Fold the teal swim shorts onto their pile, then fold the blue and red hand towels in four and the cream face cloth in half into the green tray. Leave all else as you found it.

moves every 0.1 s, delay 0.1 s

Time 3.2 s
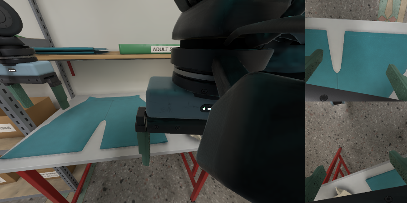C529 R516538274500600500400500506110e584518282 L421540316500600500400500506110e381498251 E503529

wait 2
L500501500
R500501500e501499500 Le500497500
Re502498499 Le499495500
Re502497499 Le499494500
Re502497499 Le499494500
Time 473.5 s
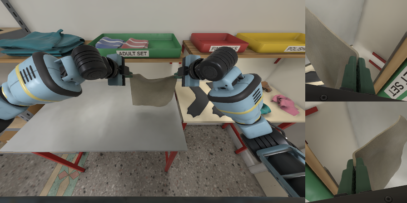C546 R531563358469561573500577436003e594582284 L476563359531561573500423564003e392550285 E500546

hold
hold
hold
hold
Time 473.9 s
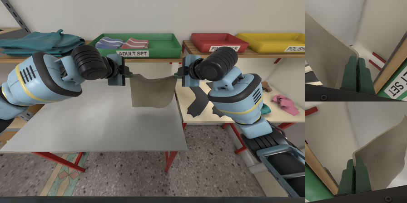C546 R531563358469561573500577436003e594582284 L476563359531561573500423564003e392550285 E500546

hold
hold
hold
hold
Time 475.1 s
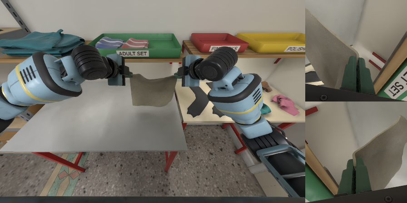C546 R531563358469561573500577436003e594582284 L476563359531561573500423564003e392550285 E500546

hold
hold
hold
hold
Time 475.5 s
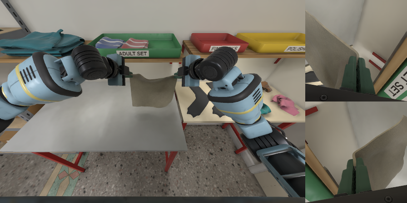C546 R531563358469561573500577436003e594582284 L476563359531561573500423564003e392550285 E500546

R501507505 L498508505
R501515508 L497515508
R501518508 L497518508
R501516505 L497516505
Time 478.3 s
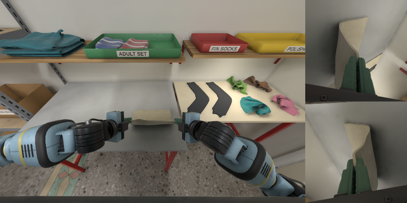C546 R531604320469565569500573432003e607605251 L474604320531565569500427568003e382572269 E500546

R500519487 L500519487
R500519488499501500500 L500518488
R500518489 L500518489e499506494
R500517490499500500500 L500518490499500500500e499505495
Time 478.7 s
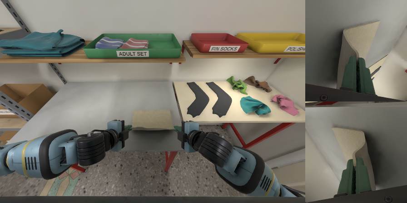C546 R531612315469566569500572431003e609607243 L475612315531565569500428569003e381577265 E500546

R500517491 L499517491
R500517492499500500500 L500517491499500500500
R500516492499500500500 L500516492499500500500
R500515493498500500500 L500515493
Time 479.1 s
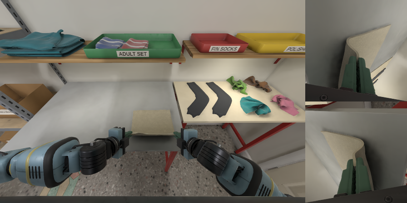C546 R531620311469566568500572430003e610609237 L475620311531566568500428570003e381580263 E500546

R500514494 L500515494499500500500
R500513494 L500513495
R500509496 L500508497
hold
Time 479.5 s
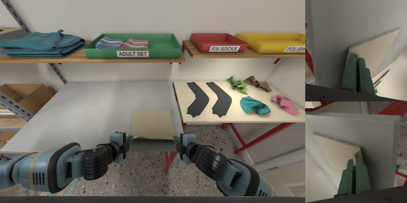C546 R531625309469567567500571429003e611609233 L474625309531567568499429570003e381583260 E500546

hold
hold
R500495502498500500500 L500495501497500500500
R500489503496500501500 L499490502495501500500
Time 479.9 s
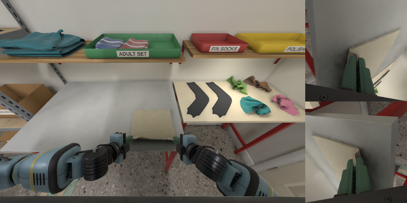C546 R531626308469567567500571429003e611609232 L474626309531567567499429571003e381583260 E500546

R500487504494500501500 L499487504495501500500
R499487505494500500500 L500487505495500500500
R499486506494499500500 L500487506494500500500
R499487507493499500500 L499486507493500500500
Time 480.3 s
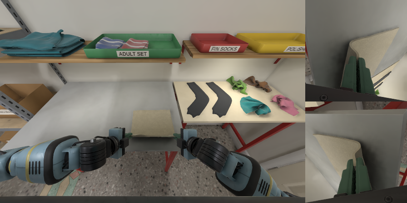C546 R531620310469572562500565424003e610608239 L474620310532572562500435576003e381579263 E500546

R499487509493500501500 L499486509493500500500
R499486511493500501500 L499486511493500499500
R500486513492500500500 L499486513493501499500
R499487515492500500500 L499487514492501499500
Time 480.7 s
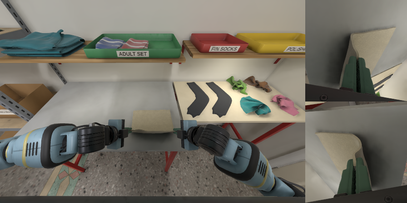C546 R531614315467578554500557418003e608606248 L474614314533578554500443582002e381574267 E500546

R499490516491499500500 L500489515491500499500
R499492516491499501500 L500491516491500500500e503487512
R500492517490500501500 L499493517490500500500e504487512
R499493519490500501500 L499494519490500499500e506490511
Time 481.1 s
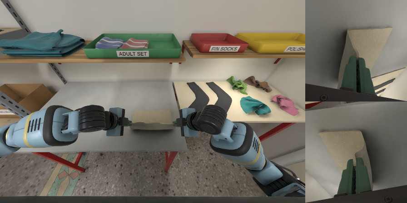C546 R530609321466584543500546411003e603603258 L474609321533584543500454589002e382568272 E500546

R499495521489500500500 L499495520490500499500e508491511
R498498520489499500500 L499496520489501499500
R499499520490499501500 L499499520489500499500
R499502520490500501500 L499502520490500499500
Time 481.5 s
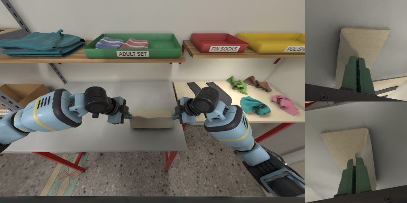C546 R530608330466589529500531405003e598599268 L473607330535589529500469595002e386564277 E500546

R499505519490500501500 L499506519490500499500
R499508519490500501500 L499508519490500499500
R499510518490500500500 L499509517490500499500
R499510517490500500500 L499510516491500500500
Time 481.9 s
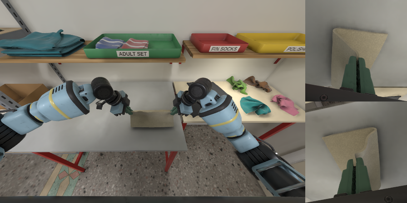C546 R530610339464592515500516401003e592595275 L473610338536592515500484599002e392564282 E500546

R499511515491500500500 L499511515491500500500
R499512513492500501500 L499512513491500500500
R500513512492500500500 L499513511492500500500
R500513511492500500500 L499514510493500500500
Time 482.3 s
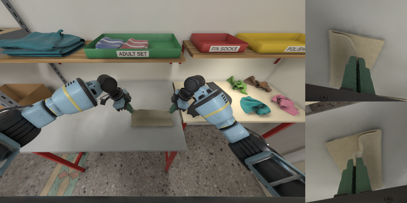C546 R529615345463593502500502400003e586591281 L473615344537593502500498600002e399565286 E500546

R500514509492501500500 L499515509493500499500
R499514508493501500500 L499514509493500500500
R499513508494500500500 L500513508493500500500
R500511507494500500500 L500512506494500500500
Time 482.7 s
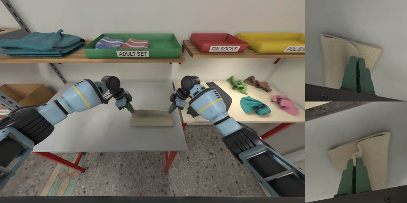C546 R529621349463592492500491400003e581587285 L472621348537592492500509600002e407567289 E500546

R500511506494500500500 L500512506494499500500
R500510505495500500500 L500511505495500500500
R500507503497500500500 L500506503497500500500
hold
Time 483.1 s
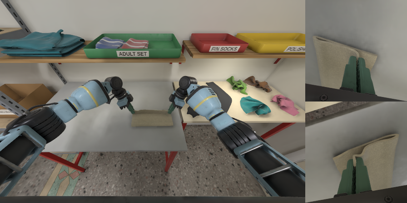C546 R529626352462591484500483401003e576584288 L472626351538591484500517599002e414568292 E500546

hold
hold
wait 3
R501500500
hold
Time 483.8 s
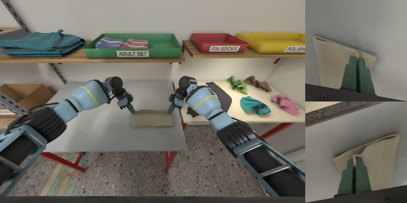C546 R529626352463591484500483401003e575583289 L472626351538591484500517599002e415568292 E500546

hold
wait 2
R500502501 L500502501
R500503503 L500503503
hold
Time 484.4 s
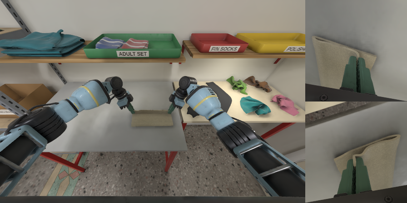C546 R529627352463591484500483401003e575583289 L472626351538591484500517599002e415568292 E500546

L500501501
R500500500
hold
R500500500500500500515 L500500500500500500514
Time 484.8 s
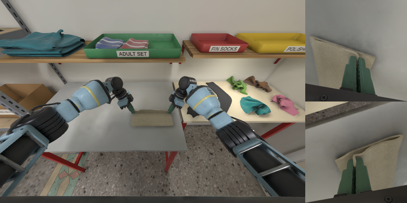C546 R529627353463591484500483401003e574583289 L472627352538591484500517599002e416569293 E500546

R500500502500500500509 L500500502500500500509
R500500504500500500513 L500500504500500500512
R499500505 L500499505
R500500505 L499499505
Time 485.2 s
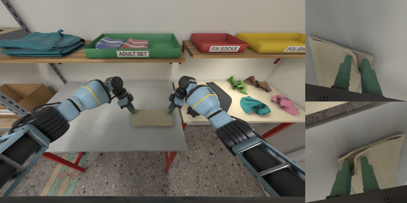C546 R529627354463591484500483401023e574582290 L472627353538591484500517599023e417568293 E500546

R505500504501500500500 L495500504502500500500
R511499503503500500500 L490499503504500500500
R514498502506500500500 L486498502505500500500
R514497501507500500504 L486496501507500500504e478497494
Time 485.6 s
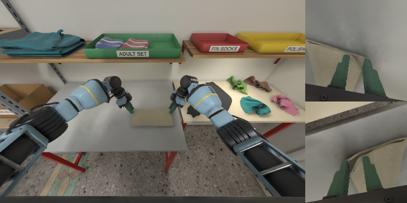C546 R532627356463592487500486401024e575581290 L469627355538592488500513599024e416568293 E500546

R513495499509500500500 L487495500510500500500e471497490
R512492498512500501504 L488492498512500500503
R509490496512500501500 L490490496511500500500
R507489496510500500500 L493488496509500500500
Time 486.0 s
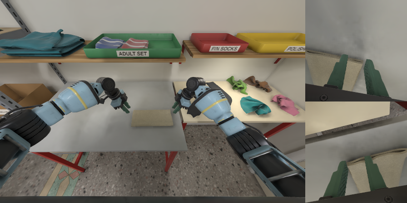C546 R538624355462593502500502400031e584587285 L464624354537593502500498600029e404567288 E500546

R504494497 L496493497505500500500
L499498499502500499500
R500500500500500500500
L500501500
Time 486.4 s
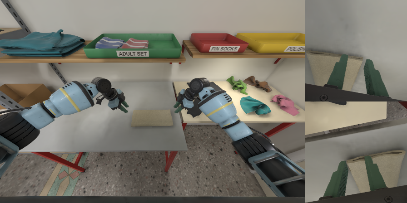C546 R539621354463592508500508400031e589589281 L462621353538592508500491600029e398566285 E500546

hold
L501500499500499500504
R499500501501496500500 L506498498500496500500
R499500501502492499500 L511496496501492500500
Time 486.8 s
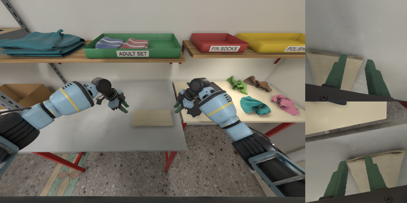C546 R539621354463592508501509400031e589589281 L463621353538592509499491600033e398567285 E500546

R499500500503489498500 L514495495502489500500
R499500500503488498504 L515496494501488500500
R499501500503488498500 L517495494501487499500
R498501500503487498500 L520495494502487499500
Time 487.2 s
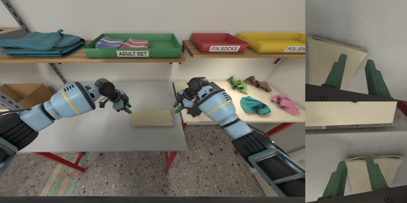C546 R539621354464593506517513402035e589588282 L469619351536592516482489598033e397567284 E500546

R498501500503486497500 L520496494502486499500
R498500500504486497500 L521496493502485499500e506499504
R498500500504485498500 L523496492502485499500
R499501500504484498500 L525496492502484499504
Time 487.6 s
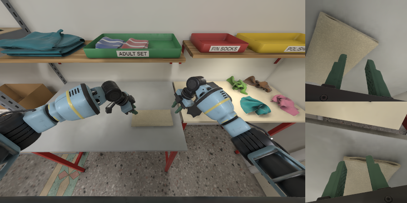C546 R538622354467594504538517409035e588586284 L478617348532591527461487591033e399567285 E500546

R499501500504484497500 L525499492501483500500
R498500500504484497504 L525499492501483500500
R498500501504484497500 L526498492502483499500
R498501501504484497500 L527499492502483499500
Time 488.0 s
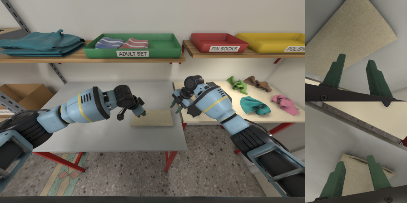C546 R537622354470595502560520422039e587584285 L489616344525590536440485578037e405569288 E500546

R498501500504483497500 L528500491502483499500
R498501500504483497500 L528500491502482499503
R497501500504484497500 L528501491502483499500e533505507
R497501501504484497503 L529502492502483500496
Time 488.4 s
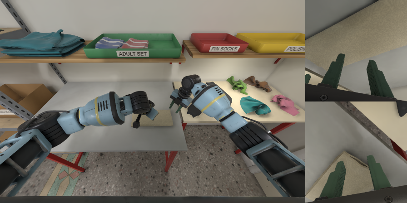C546 R536623354475597501578521441039e586582287 L501616340516588544421484559040e417573291 E500546

R498501501504484497500 L528502492502483500500
R498501501504484498495 L528504492502484499500
R498501501504485498500 L528504492502485499500
R498501502504486497500 L527505492502485500500
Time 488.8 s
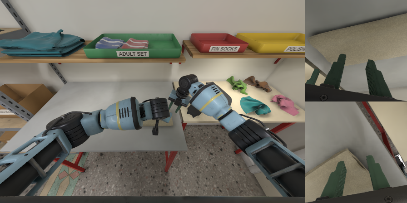C546 R535623355478598501591520463037e585580288 L513618337505587550409484537036e433576293 E500546

R498501502504486497500 L526506492502485500500
R497501501503487498500 L525506493502486499500
R498501501503488498500 L524505494502487499500e535500495
R498501501503488498500 L523506494501488500500
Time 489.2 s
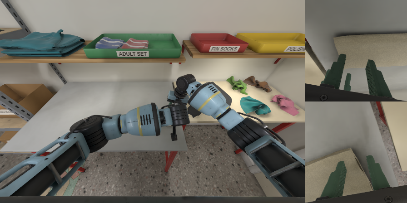C546 R534624355482598502597518483037e583579289 L524620334494585552403484516036e450578291 E500546

R498501501503489498500 L522505494501489500500
R498500501502490498500 L519505494501491499500
R499500501501494499500 L511503497501495499500
hold
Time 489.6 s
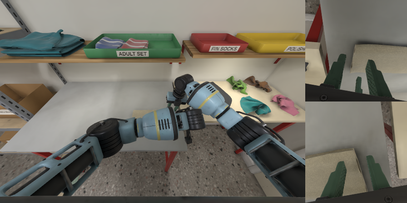C546 R533624356485599503599515500037e583578290 L533622332487585552401484501036e464578288 E500546

L500500500
L500500500500500500500
hold
hold
R499503500 L499504502
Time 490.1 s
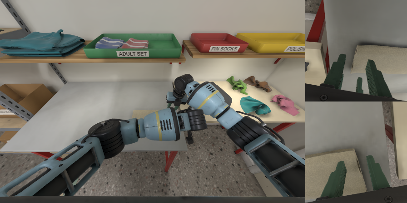C546 R533624356484599503599516500037e583578290 L534622332487585552401484500036e465578287 E500546

R498507500 L499508503
R498510500 L498511504
R498510501 L498511505
R498509501 L498510505
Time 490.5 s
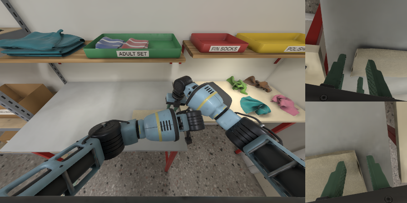C546 R532627356484599503599516500037e582579290 L533626333486585552401484500036e465579287 E500546

R498508501 L499509504
hold
hold
L500500500
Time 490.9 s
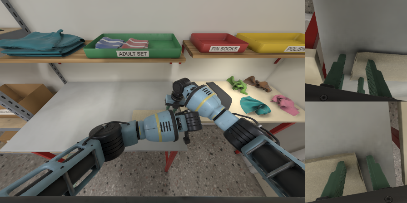C546 R532630356484599503599516500037e581580290 L533629334487585552401484500036e466580286 E500546

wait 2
R500502500 L500501500
R500503500 L500502500
L500502500
hold
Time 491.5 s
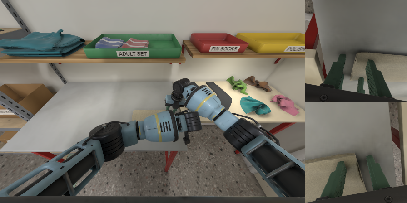C546 R532630356484599503599516500037e580580290 L533629334487585552401484500036e465580286 E500546

hold
R500502500 L500502500
R500504500 L500503500
hold
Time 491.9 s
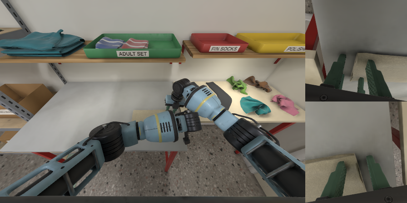C546 R532631357484599503599516500037e580580290 L533630334487584552401484500036e466581286 E500546

hold
R499503500500500501495 L499503500500500502496
R498503500500500503491 L498503500500500503491
R498502500500500504500 L496502500499500504500
